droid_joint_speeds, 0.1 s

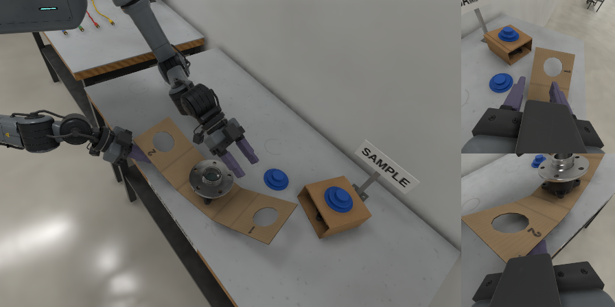R joints 30 5 -56 92 -38 -35 38, 442 219 31, 28 78 -56, 94 -34 0, 0. L joints 11 25 -4 107 19 -66 18, 621 437 137, 77 40 -50, 46 -89 0, 52. Torso joints 407. Base. Camera 954 156 710, -52 35 -78, 40 91 14

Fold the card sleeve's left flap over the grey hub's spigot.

[0.00, 0.00, 0.00, 0.00, 0.00, 0.00, 0.00, 1.00, 0.00, 0.41, -0.21, 0.01, -0.37, -0.05, 0.77, 0.45, 0.002, 0.000, 0.000, 0.00]
